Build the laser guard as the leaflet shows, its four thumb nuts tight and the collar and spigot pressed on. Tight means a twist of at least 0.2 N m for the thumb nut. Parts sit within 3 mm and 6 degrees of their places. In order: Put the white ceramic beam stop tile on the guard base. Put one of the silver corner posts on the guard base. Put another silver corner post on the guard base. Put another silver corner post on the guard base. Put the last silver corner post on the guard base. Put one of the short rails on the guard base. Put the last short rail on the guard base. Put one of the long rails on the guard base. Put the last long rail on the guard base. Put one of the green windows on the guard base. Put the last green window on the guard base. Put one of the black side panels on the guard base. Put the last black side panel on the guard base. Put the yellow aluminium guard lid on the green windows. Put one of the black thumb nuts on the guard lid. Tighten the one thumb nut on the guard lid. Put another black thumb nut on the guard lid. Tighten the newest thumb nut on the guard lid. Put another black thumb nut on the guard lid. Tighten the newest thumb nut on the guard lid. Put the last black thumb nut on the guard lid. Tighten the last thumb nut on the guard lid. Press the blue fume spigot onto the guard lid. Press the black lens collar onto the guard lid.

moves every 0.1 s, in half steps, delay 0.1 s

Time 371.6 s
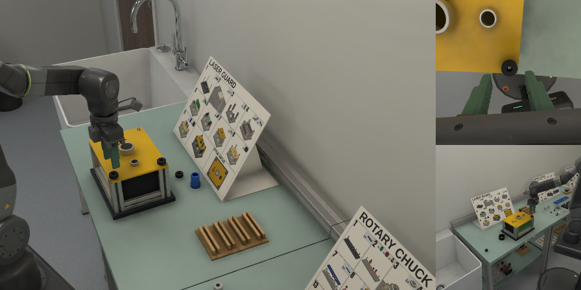C535 R423717541500600500556500417042e370610483

hold
hold
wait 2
B501501500
B503508500
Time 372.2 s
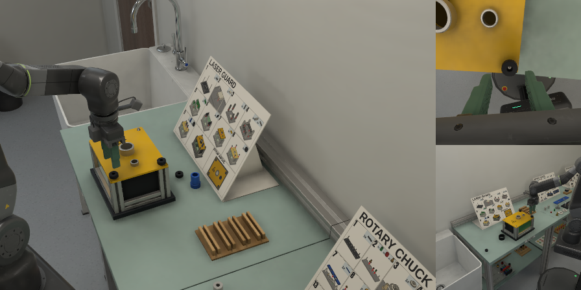C535 R423717541500600500557500418042e370610483

R500500500 B507520500
B512532500
B517543500
B520551500
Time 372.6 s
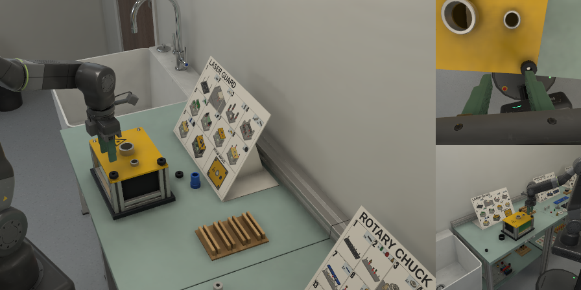C535 R419717550500600500556500417042e366610490

B521556500
B522558500
B522558500
B521555500
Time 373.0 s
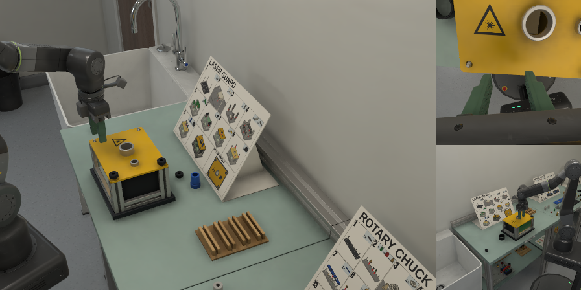C535 R408717574500600500557500418042e356610513

B519550500
B516542500
B512531500
B508519500
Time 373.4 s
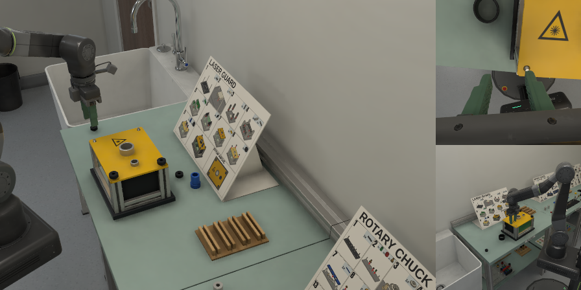C535 R398717595500600500557500417042e346610534

hold
hold
hold
hold
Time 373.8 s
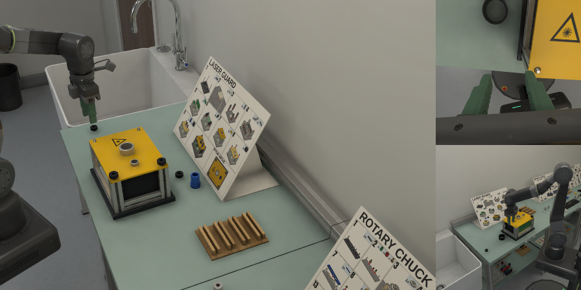C535 R398717597500600500556500417042e344610539

hold
hold
hold
R496502514500486500500
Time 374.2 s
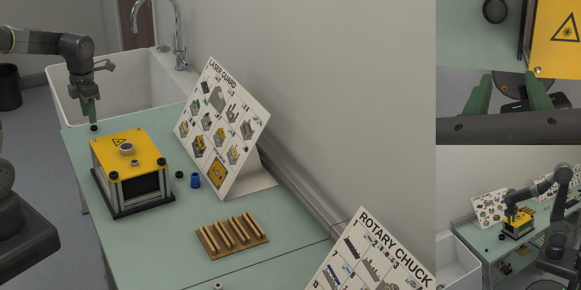C535 R397717597500600500557500417042e344610539

R491506532500470500500
R487510550500456500500
R484512562500446500500
R484514568500442500500
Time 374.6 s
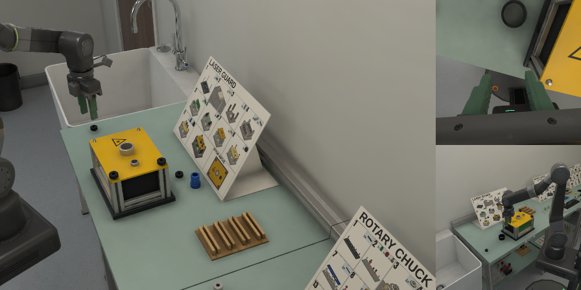C535 R395718605500600500575500434042e346611543

R484516568500440500500
R485514566502440499500
R485514564503442501500
R484516562501442502500
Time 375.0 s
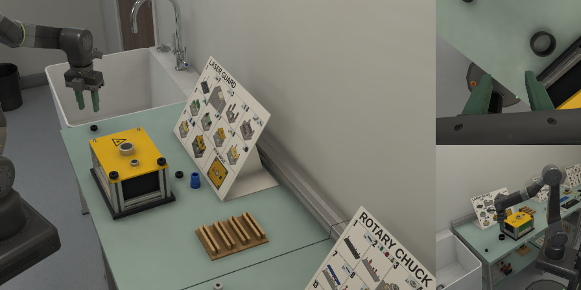C535 R392722620500600500596500474042e349613554

R482522562500442500500
R483530564502442499500
R485538564502442499500
R487548563500446500500
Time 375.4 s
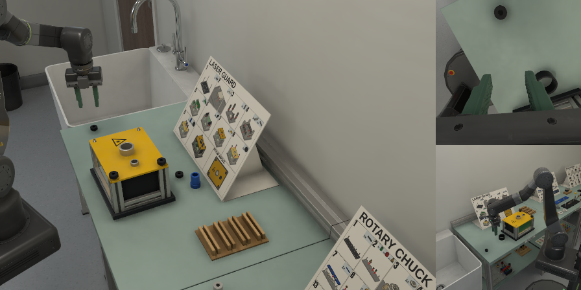C535 R388727634500600500598500518042e350616566

R486558561500448500500
R486564555502452499500
R487560546502458499500
R490544535503470501500
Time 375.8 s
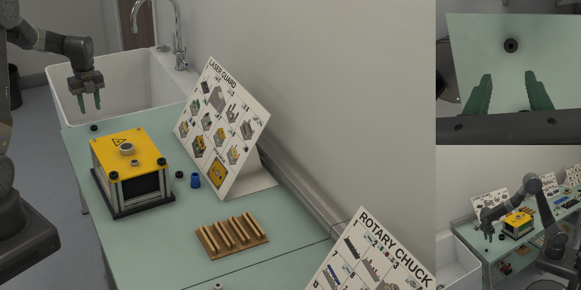C535 R385740648500600499585500553042e352623581

R495528523501480502500
R499512509500490500500
R498502501
R499498496502500499500
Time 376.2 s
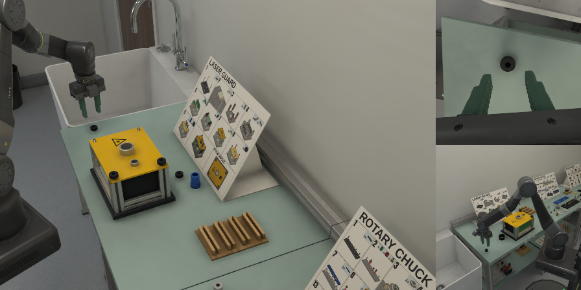C535 R384746652500600499577501564042e353628589

hold
hold
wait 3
R501496496
hold
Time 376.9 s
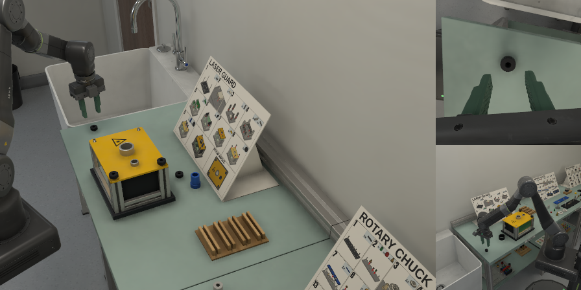C535 R384746652500600500577500564042e353627589

hold
hold
R499510498
R501524497
R501538497
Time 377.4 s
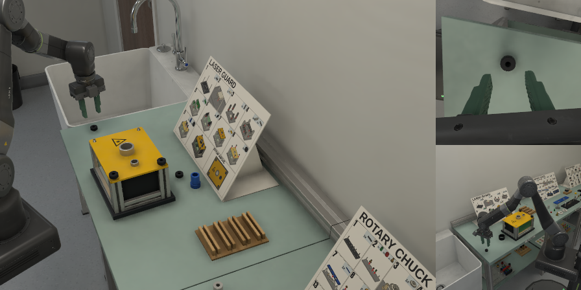C535 R384747652500600500577500564042e353628589

R501548497
R499550498
R499544496
R499532498
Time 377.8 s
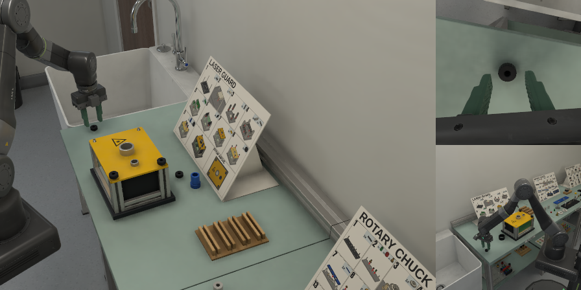C535 R385755652500600500577500564042e354632594

R499520498
R500508500
R499502498
hold
